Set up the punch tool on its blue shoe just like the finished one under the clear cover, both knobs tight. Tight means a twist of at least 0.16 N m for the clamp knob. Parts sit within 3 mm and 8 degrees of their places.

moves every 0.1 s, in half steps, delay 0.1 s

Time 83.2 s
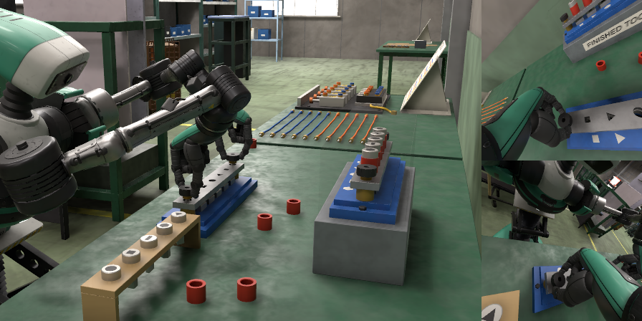C516 R476584507500600500444500583015t514525624i515566626m506544567r490540560l478540554e424564457 L498584569500600500400500500013t515475624i516436624m507456569r490460561l479460555e446552648

R498500499500598500500i500497499m500500501r500501500e436500423 L500500500499596502500t502480494i502515495m500500497l500500498
R500500500500608500500t502506499i500496499 L500500500498604499500t502483496i502513496m500500497r500499497l500499498
R500500500500610500500t503507499i501495499 L500498500498606499500t501486496i501511497m500500497l500499498
R498500499500610500500t503509498i501493498m500500498r500501499l501500499 L500498500497606500500i501510497m500499498r500499498
R498500499498610499500t503511498i501491498r500501498l501500498e438470461 L502498501497608500500t500488497m500499498r500499498l500499499e519506487
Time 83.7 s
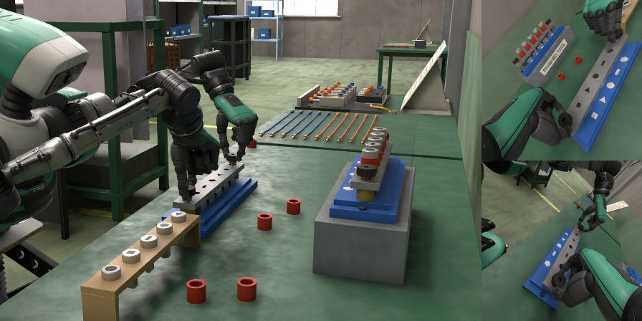C516 R476584506499600499533501594015t513525624i515566625m506544567r490542560l478541554e409564440 L498584569500600501437499578014t516475624i516435625m507456564r490459558l478459552e441560656

R497500500498610499500t503512497i501490497m500500497r500501497l500501498 L502498501497608500500t499488497i501510497l500499499
R499500502498608499500t504512497i502489497m500501498l500501498 L502496501497606500500t498487497i501512497r500499499
R499500502498608499500i502489497m500501498r500501498e488450508 L502496501497606500500
R499498502498606499500t503508498i501492498 L502496501497604500500t498490497i502510497
R499498502498592499500t501503500i500497500m500499500r500500501 L502496501499590502500t499497499i501504499e544490432
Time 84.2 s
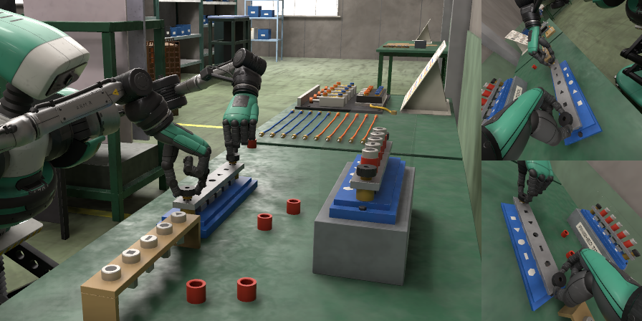C516 R476584506499600501597501523014t513526624i515566625m507545564r490543557l478542551e399554435 L498584569500600500529500596014t518473624i515434625m507455563r490458556l478458551e450562647

R500498503498566499500t500499500i500501500m500499501l500500501 L502498501500564500500t500501500i501500500
R500498503498514499500t500499500i500501500 L502496501500514500500t500503500i500500499
R499500502497462500500t501498500i500502500 L500498500502464501500t500503500i500500499
R499500502499422502500i500503500 L499498502502424501500t500504500i500499499
R500500500500402500500t500496500i500504500e482542472 L497498500502404501500t500504500i500498500e448500571
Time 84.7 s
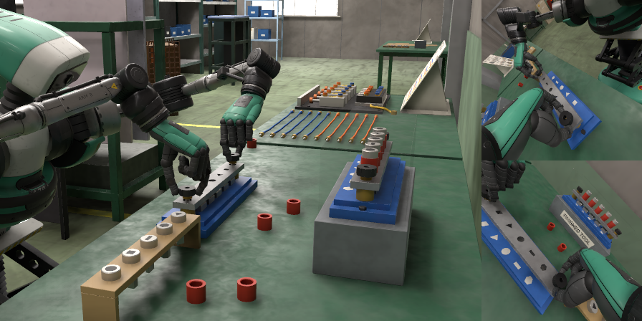C516 R476584507499600500600501508017t513524624i515568625m507544564r490543558l478542552e401550438 L498584569500600500544500590018t518476624i515431625m507455563r490458556l478458551e455561640

R498500499503394500500t500497500i500504500m500500501l500499501 L497500500500396500500
R498498499503390500500m500500504r500500502 L497500500500394500500t499502500i500498500m500500502r500501502l500501501
R501498498503390500500t501499500m500500506l501498504e532534511 L497500500500394500500i500498500m500501506
R503500500503390500500m500500506r500497504l501499504 L498500499500394500500t498500500r500502506l501502505
R500498500503390500500t501500500m500500505r500498504l500500503 L498500499500394500500m499500506l501501504
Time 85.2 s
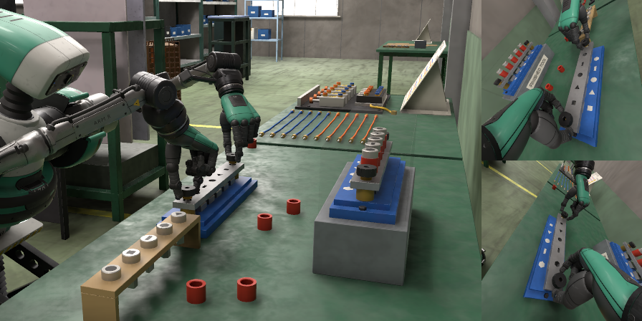C516 R476584506500600499549501587022t514521624i515573625m507544569r490543560l478540555e403561436 L498584569499600501451499587022t517479624i515428625m507456567r490459558l478459552e442561655

R500500500502390501500t501503500i500497500m500500504r500498506l500499504 L500500500501394498500t498498500i500501500m499500507r500501507l501501507e501478493
R500500500500390500500t501505500i500495500e573504569 L500500500501394498500t499496500i500503500
R499500502500394500500i500495500 L500498500501398498500
R499498502499410502500t500504500i500495500 L500498500503412500500t500496500
R499500502499434502500t500500501e538490558 L498498499503436500500t500501500i499503500e523466460
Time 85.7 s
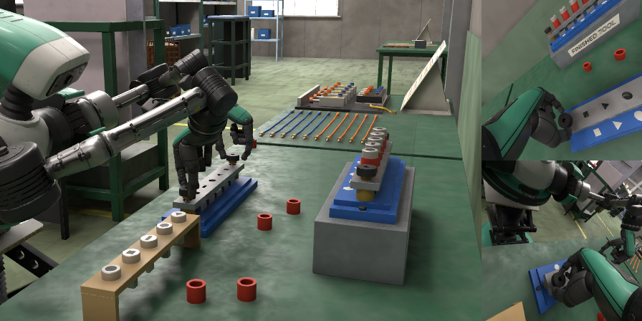C516 R476584506501600501454500589016t515525624i515568626m507543574r490540566l478539559e420564451 L498584569500600499401500511019t515477624i516430625m506457574r490460566l479461559e443555652

R499500502499486502500t501505499i501493498r500500499 L498500499503488500500
R500500500497540500500t501514497i502486496m500500497r500500497l501501498 L498500499503538500500i500503500
R498500499497578500500t502518494i503483494 L497500500500576500500t501499500i500499500
R498500499497600500500t502516496i502486496m500500497r500500497l501501497e438500425 L499498502500596500500t501491499i501506499m500500499r500499499l500500499
R498498499500608500500t503516496i502485496m500500497r500500497 L499498502500604500500t502481496i502516496m500500497r500500498l500500497e475530533
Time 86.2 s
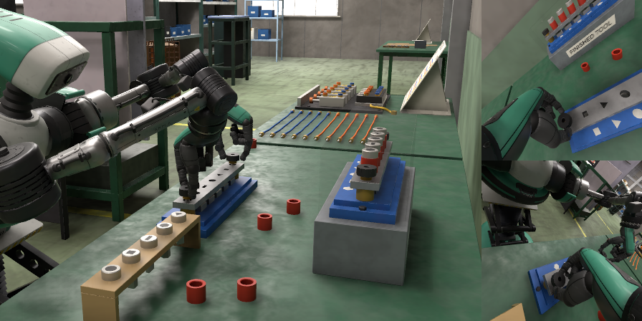C516 R477584507500600499473501596013t513526624i516565625m507544571r490540564l479540558e420564451 L498584569500600500405500531019t515478624i515432625m506457574r490460566l479461559e444555652

R498498499500610500500t504517496m500500497r500500497l500500498 L500498500497606500500t500501500i500503500m501500500r500500501l500500501
R497500500500612500500m500500497r500500497l500500498 L500496500497606500500t500491498i501506498m501500500r499500500l501500500
R497500500500612500500t505515496i501486496m500500497r500500497l500500498e434468460 L500496500497606500500t500482495i502515495m500500498r500499498l500500498
R496500502498610499500t505513497i501488497m500500497l500501498 L500496500497608500500t500475492i503521492r500500497
R496500502498610499500t505512497i501490497m500500497r500501497l500501498 L500496500497608500500m500500497r500500497l500500497e542496457
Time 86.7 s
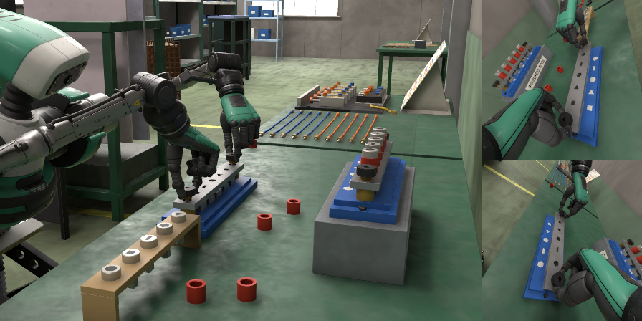C516 R477584506499600500567501574013t513526624i515565625m507544567r490540559l479540554e402560436 L498584569500600501472499596013t517474624i515435624m507457572r490459564l479461557e443561655

R496500502500610497500t505510498i502491498m500500497l500501498 L500496500497606500500t500477493i504522493m500500497r500500497l501499498
R497500503498606499500t504507499i501494499r500501499 L500496500498604499500t500483495i503516495r500500498
R499500504498592499500t501502500i500497500m500500501r500500501l500500501 L500496500499588502500t500495499i501506499m500500501r500500501l500500501
R499498504498568499500t500499500i499500500 L500496500499564502500t500501500i499500500
R499500504498514499500t500499500i500501500r500499501e505488509 L499496502500514500500t499502500i499500500e509494486
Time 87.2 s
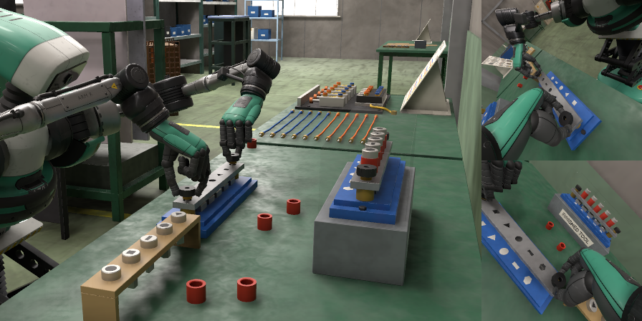C516 R476584506500600501600500492015t513525624i515566626m507544564r491541558l478541553e401549438 L498585569500600500556500583013t518473624i515433625m507457569r490460562l479460555e455561640

R497500503500462500500t501498500i500502500 L499496502502464501500t499503500i500499499
R497500500500424500500t501498500i500502500 L499498502502424501500t499503500i500499499
R500498500500402500500t500496500i500505500m500500502r500500501l500499501e482542472 L499498502502404501500t500503500i500499499e449500570
R500498500503392500500t501497500m500498503r500500502l501498503 L497500500502396501500
R500498500503390500500m499500506r499501504l501499504 L497500500500394500500
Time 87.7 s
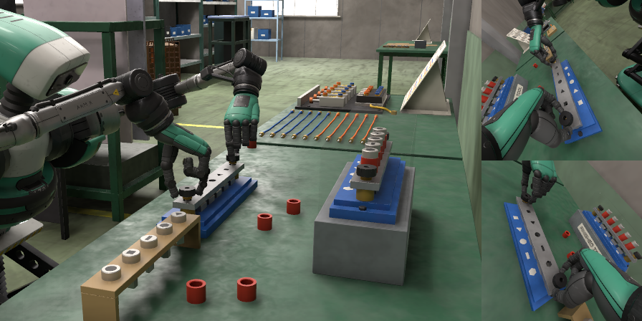C516 R476584507499600499590501544021t513521624i515571626m507544566r491540559l478540554e399553435 L498584569499600501508499600018t516477624i515431624m507457571r490460563l479460556e450561648

R501500498503390500500m499500506r499500504l500499504 L498500499500392500500t499501500i500498500m500500502r500500502l500500501
R502500501503390500500t501500500m500501505r500500504l500500503e551530527 L500500500500392500500t499502500i500497501l500500502e467490527
R500498500503392500500r500500502 L500500500501394498500m499500502r500500502
R500498500502392501500t501504500i500496500m500501502r500500503 L497498500501396498500t499498501i500500501m499500502r500500502l501500502
R500500500500390500500t500505500i500494500l500500501e574504570 L498500499501394498500t499496500i500504500
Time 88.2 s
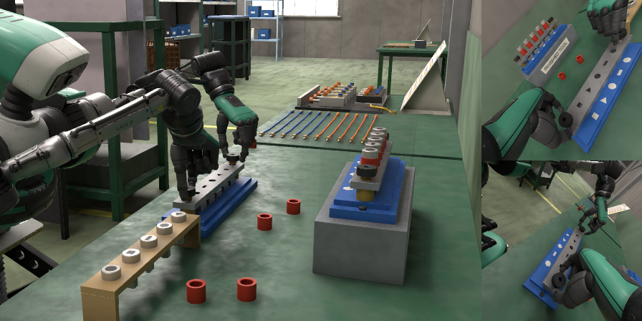C516 R476584506500600500511500599022t515521624i515573626m507543573r490540564l479539559e409563440 L498584569499600500422499562022t516479624i515427625m506457573r490460565l478460558e440559657

R499500502500392500500t500505500i500494500 L500502500501396498500i500505500
R499498502499408502500t500504500i500495500 L500498500501412498500t500495500i500505500e527458455
R499500502499430502500i501494499 L500498500503432500500t501500500i500505500
R499498502499460502500t501511497i502488496m500500498r500500498l501500498 L500498500503462500500t502493499i501506499r500500499
Rt501517495i502483494m500500497r500500497 Lt502484496i502513496m500500497r500500497l500500498
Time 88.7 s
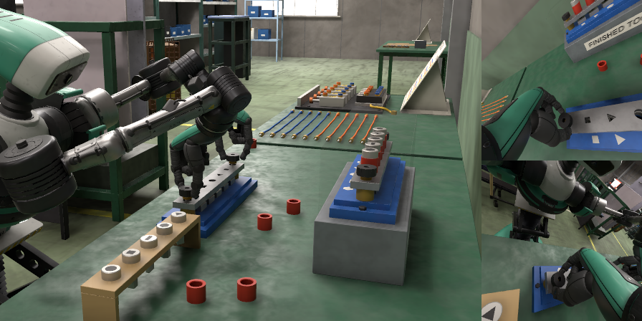C516 R476584507500600501435499576015t515525625i515566626m506544574r490540566l478539560e424563457 L498584569500600499401500489017t514477625i515433625m506457574r490460566l479461559e446551648

Rt501514496i502487496m500500497l501500497 Lt502482495i502514495
R498498499m500500497r500500497l501500497 Lt502482495m500500497r500500497l500500497
Rt501514497i502487497m500500497r500500497 Lt503481495i502514496m500500497r500500497
Rm500500497r500500497l501500498 Lt503480494i502515495m500500497l501500498
R498498499498514499500i502486496m500500497r500500497l500500498 L500498500500512500500m500500497r500500497l501499498
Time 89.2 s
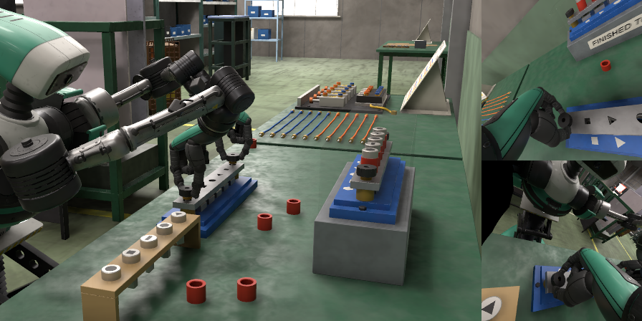C516 R476584507500600500433500575013t515526624i515565625m506544569r490540562l479539556e426563459 L498584569500600500401500487014t514475624i516436625m506457569r491460562l479460556e446550647

R498500499498540499500t501512497i502488497m500500497l500500498e480498465 L501498498500538500500i502514495m500500497r500500497l500499498
R498500499500568500500t501510497i501490497m500500497r500501497l500500498 L500498497500566500500t502481495m500500497l500500498
R498500499500592500500t502508498i501492498m500500497l500501498 L498498499500590500500t501482495i502513496m500500497r499499497l500500498e471536544
R498500499500604500500t503508498i501493498m500500497 L498498499499602502500
R498500499500610500500m500501498r500501499l500501499e427492431 L500498500497606500500m500499498l500499498
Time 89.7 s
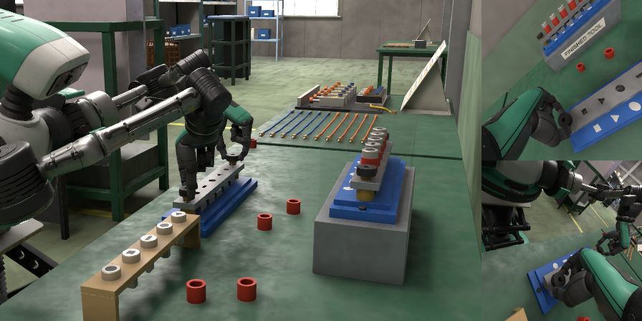C516 R476584507500600499483501599014t513526624i515565625m507544565r490540558l479540552e418564448 L498584569499600501408499540013t515474624i516435625m506457565r490460558l479460553e443556654

R498500499500610500500t503511498i501491498l500501499 L500498500497606500500e493520512
R497500500501610498500t504512498i501490498r499501499 L500496500497606500500t501483496r500498499l500499499
R497500500500610497500t504513497i501489497r499501499l500501499 L500496500497606500500
R497500500498610499500t504512497e460458485 L502496501497606500500
R497500503500610500500t504510498i502490498r500502499 L502496501497606500500t500485496i502513496m500499499
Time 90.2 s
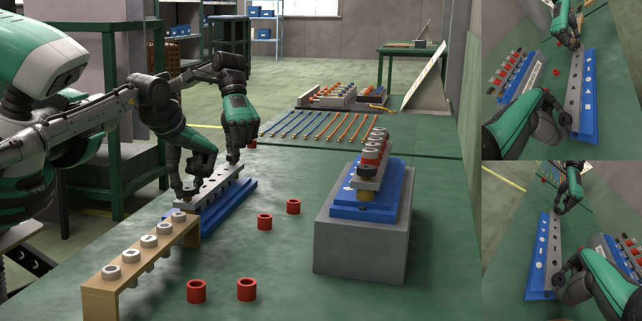C516 R477584506499600499574501567014t514526624i515566625m507545563r490542557l478541551e401559435 L498585569500600501481499598013t516474624i516435625m506456563r490458556l478458551e443561654

R497500503500610500500t503509498i501491498 L502496501497608500500t499487496i502513496
R497500503498600499500t502505499i501495499r500501500e514448530 L502496501497598500500t499494498i501507498e552494429
R499500504498582499500t501500500i500499500r500499500 L502496501498580499500t500501500i500501500m500501501
Rt500499500i500501500 L500496500500540500500t499502500i499500500
R499500504498486499500t501499500i500502500r500499500 L500498500502488501500t499503501i500500499
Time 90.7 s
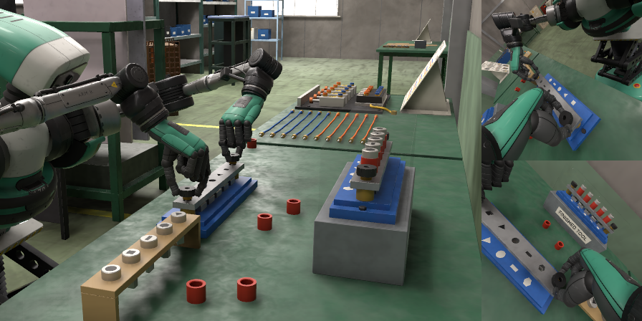C516 R476584506500600501599500488016t513525624i515567626m507545563r490542556l478542551e401547439 L498585569501600499560500580015t518474624i516432625m506455563r490458556l478458551e455561639

R499500502498440499500t500498500i500502500 L499498502502442501500t499503500i500500499e470496545
R497500500500410500500t500498500i500502500 L496498502502412501500t500503500i501499500
R498498499502396501500t501495500i500505500m500499504r500500503l500499503 L497498500502398501500t500503500i501498500
R501502498502390501500t501497500m500500506r500499504 L499502502500394500500i500498500
R503500500503390500500m500500506r500497505l501498506 L500500500500394500500t500502500m500500502r500501501l500501501
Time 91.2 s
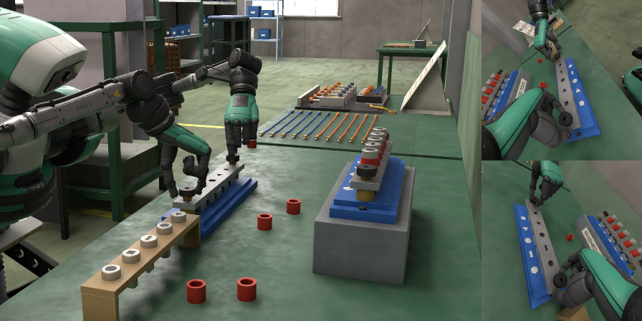C516 R476584507499600499585501553022t514521624i515571626m507544565r490542558l478541552e398554435 L498584569500600501498499600020t517478624i516430625m506456563r490458556l478458551e448561649

R500498500503390500500m500500506r500499506 L498500499500394500500t499501500i499499500m500501506r500503503l500500503
R500498500503390500500m500499505l500500503e555524533 L498500499500394500500i500499500m500500506r500502506l500501503e473484517
R500498500503390500500r500501503l500500502 L497500500500394500500m500500506l501502506
R500498500502392501500t501505500i500494500m500499502r500500502l500500502 L499500502501394498500t499495500i500503500m500500506r500500507l501502506
R500498503502392501500e573502574 L500498500501396498500
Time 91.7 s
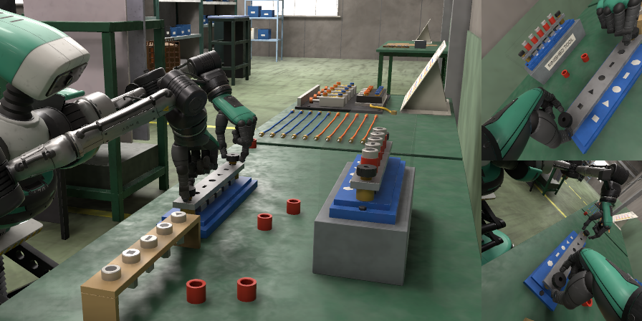C516 R476584506500600500500500600023t514520624i515573626m507544573r490540565l478540558e410563441 L498584569499600500416499554022t516479624i516428625m506456571r490460562l478460556e440559657

R499500502500400503500i500494500r500500501 L500500500501404498500
R499498502499418502500t500504500i500496500 L498500499503420500500t500501500i499503501
Rt500504500 L498500499503460500500
R500500500497514500500i501494498 L498500499503514500500t501499500i500501500e495500506
R498500499497560500500t500510497i502487496m500500498r500500498l501500498 L500500500502560501500t501491498i501505498m500500499r500500499
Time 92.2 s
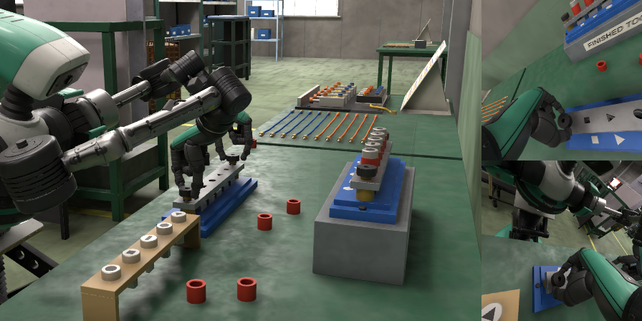C516 R477584507500600500440500580015t515525625i515567626m507543574r490540566l478539559e424563457 L498584569500600499400500495019t514478624i515432626m506457574r490460566l479461559e446551648

R497500500497590500500t501514496i502483495m500500497r500500497e443498428 L497498500500588500500t502484496i502512496m500500497r500500497l500500497
R498500499500606500500t502512496i501486496m500500497l501500497 L499500502500602500500t502478494i503518494l501500497e472536539
R498500499500610500500t504514497m500500497r500500497 L500498500498606499500t501475492i503521492m500500497r500500497
R498498499500610500500t504513497m500500497r500500497l500500498 L500496500497606500500t501475492i503522492m500500497r500500497l501499497
R498500499500610500500m500500497l500500498 L502496501497606500500m500500497
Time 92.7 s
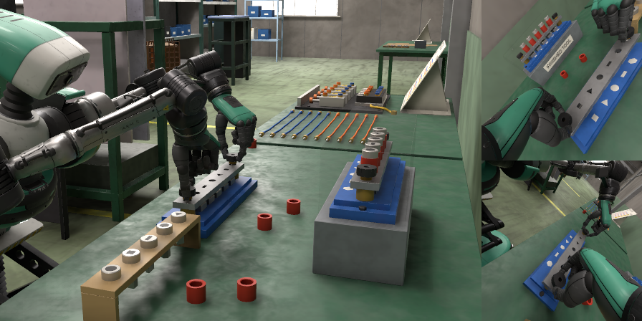C516 R476584506499600499522501597013t514526624i515565625m507543570r490540562l479540556e410562441 L498585569500600501430499571013t517474624i516435624m506457571r490460563l479461557e440559657

R497500500500612497500i502488497m500500497r500500497l500500498e442464470 L502496501497608500500t500476493i503521493m500500497r500500497e526504478
R497500500498610499500m500500497l500501498 L502496501497608500500t499478493i503519493m500500497r500500497l500500498
R497500500500610500500m500500497r500501497l500501498 L502496501498606499500t498480494i503518494m500500497l500500498
R499500502498610499500t504511498m500500497l500501498e497446519 L504496501497606500500t498483495i503516495m500500497r500499497l500500498
R497500503498600499500t502506499i501494499m500500499r500500499l500500499 L504496501497598500500t499492498i502508498m500500499r500500499l500500499e552494429
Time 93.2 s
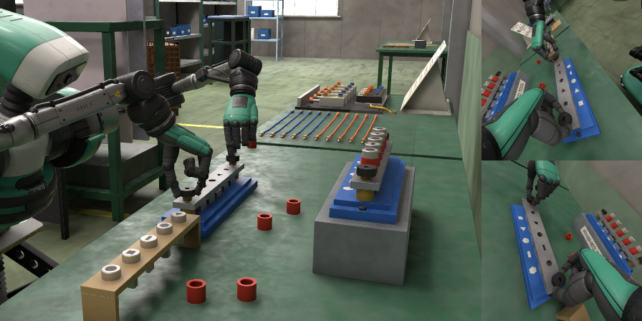C516 R476584506499600501595501533013t514526624i515565625m507543565r490540558l479541553e398553435 L497585569500600501520499598012t518473624i515434625m506457566r490460559l479460553e448561649

R497500503498584499500t499500500i499500500m500500502r500499501l500499501 L503496500497580500500t500501500i500501500m500500502r500500501l500500501
R497500503498542499500t500499500i500501500m500500502 Li499500500
R500500503498486499500t501498500i500501500 L500496500500488500500t499502500i499500500
R499500502499440502500t501498500i500501500r500500501 L500498500502442501500t499502500i500500499r500500501e470496545
R499498502500410500500t501497500i500502500 L500498500502414501500t499503500i500499499
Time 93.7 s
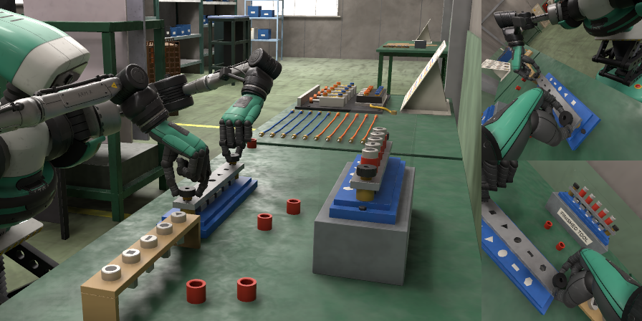C516 R476584507500600500600500500016t513524624i515568626m507543566r490540559l478540553e400546439 L498585569500600500550500587015t518474624i515431625m506457567r490460559l479460553e455560640

R500498500503396500500t501496500i500505500m500500502r500500502l500500502 L497500500502400501500t500504500i500497500
R501500498503392500500t501498500l501499503e506546487 L497500500500394500500i500497500
R500500500503390500500t501499500m499500506r500500502 L498500499500394500500t499503500m500500503r500500502l501501502
R500498500503390500500m499500506r500500502l501499503 L498500499500394500500t498502500i500499500m500500505l501502503
R500498500503390500500r500500502l500500502e558528533 L497500500500394500500m500500505e473486519
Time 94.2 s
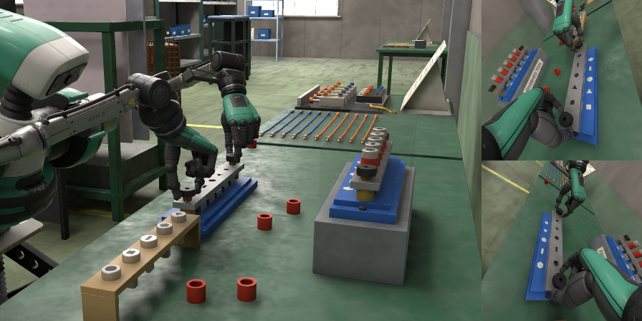C516 R476584506499600499557501582022t515521624i515573626m506543570r491540561l479539556e401558435 L498585569499600501460499592021t517479624i515428625m506457569r491460561l479461555e443561654

R500498500502390501500r500500502l500500502 L499500502500396497500m500500504r500500502l500500502
R499498502502392501500t500505500i500493499m500501501r500501503l500501502 L500500500501396498500t499495500i500503500m500500503r499500504l500499503
R500500503502392501500t500504500e573504574 L500500500502394501500t499496500
R500500500500400500500t500504500i500494500l500500501 L500500500503402500500t499496500i500503500l500500502
R500498500500418500500t500503500i500497500m500500501 L500500500501420498500t500501500i500503500
